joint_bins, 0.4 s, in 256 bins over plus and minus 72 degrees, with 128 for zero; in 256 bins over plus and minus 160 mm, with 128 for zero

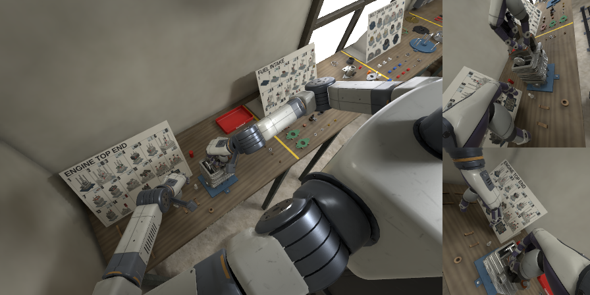R joints 54 8 -90 104 21 -77 67, 419 132 229, -1 1 -100, 87 50 0, 1, tips 15 35 124, 17 58 125, 7 45 63, -10 42 56, -22 42 51. L joints 20 72 -55 109 72 -29 -19, 417 297 170, 0 0 -100, -67 74 0, 81, tips 15 2 124, 24 -95 125, 6 -95 125, -10 -40 66, -21 -39 59. Torso joints 938. Base. Camera 88 344 950, 44 -31 -84, -58 -82 0

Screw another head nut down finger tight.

120 114 133 118 116 95 162 1 128 128 128 128 128 128 128 128 128 128 128 128 128 128 128 128 128 128 128 128 128 128 217 128 128 128 128 128 128 128 128 128 128 128 128 128 128 128 128 128 128 128
